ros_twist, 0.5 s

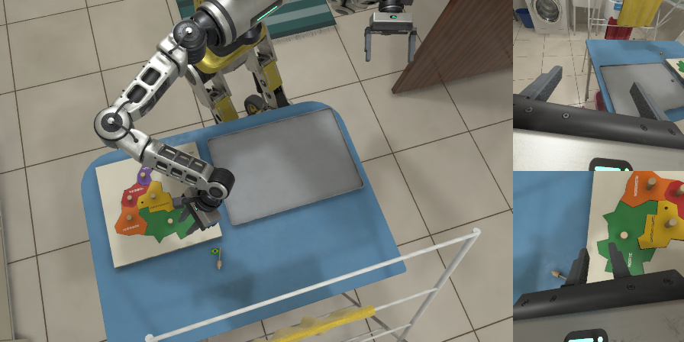R 368 -523 103, -9 -56 -82, -99 15 1, 32. L 414 207 257, 68 -64 -36, -70 -72 -5, 110. Base. Camera 652 -581 1219, -23 26 -94, 67 74 4

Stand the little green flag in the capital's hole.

right_twist: {linear: {x: 0.085, y: 0.022, z: 0.002}, angular: {x: -0.17, y: -0.01, z: 0.66}}
right_gripper: {position: 0.032}
left_twist: {linear: {x: 0.000, y: 0.000, z: 0.000}, angular: {x: 0.00, y: 0.00, z: 0.00}}
left_gripper: {position: 0.110}
cmd_vel: {linear: {x: 0.000, y: 0.000}, angular: {z: 0.000}}
